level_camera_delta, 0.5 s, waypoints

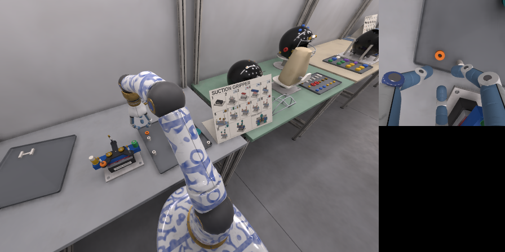R -258 563 537, 0 100 0, 33 0 -94, 34, tips 0 -25 147, 22 13 146, -22 12 147. Base. Head -30 47. Camera 657, 0 73 68, 100 0 0

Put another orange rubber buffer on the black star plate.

R503577512500502501499i500500500m501500500
